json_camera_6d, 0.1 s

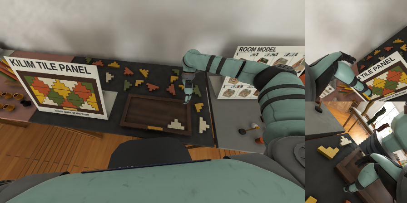R 186 -27 590, -2 48 88, -6 88 -48, 66, tips 13 0 104, 18 78 105, 3 79 105. L -395 -173 213, -1 47 88, 8 88 -46, 81, tips 13 10 103, 18 -89 104, 3 -90 105. Base. Head -5 56. Camera 570, 1 -47 -88
{"right": {"position": [0.186, -0.027, 0.590], "rotation": [0.998, 0.058, -0.008, -0.055, 0.875, -0.480], "gripper": 0.066, "thumb": [0.013, 0.000, 0.104], "index": [0.018, 0.078, 0.105], "middle": [0.003, 0.079, 0.105]}, "left": {"position": [-0.395, -0.173, 0.213], "rotation": [0.996, -0.070, 0.047, 0.084, 0.881, -0.465], "gripper": 0.081, "thumb": [0.013, 0.010, 0.103], "index": [0.018, -0.089, 0.104], "middle": [0.003, -0.090, 0.105]}, "base": [0.000, 0.000, 0.000], "head": [-0.083, 0.975]}

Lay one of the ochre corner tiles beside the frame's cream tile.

{"right": {"position": [0.206, -0.071, 0.617], "rotation": [1.000, 0.028, -0.001, -0.025, 0.880, -0.473], "gripper": 0.066, "thumb": [0.013, -0.001, 0.104], "index": [0.018, 0.079, 0.105], "middle": [0.003, 0.079, 0.105]}, "left": {"position": [-0.395, -0.173, 0.213], "rotation": [0.996, -0.071, 0.046, 0.084, 0.881, -0.466], "gripper": 0.081, "thumb": [0.013, 0.010, 0.103], "index": [0.018, -0.089, 0.104], "middle": [0.003, -0.090, 0.105]}, "base": [0.000, 0.000, 0.000], "head": [-0.083, 0.975]}
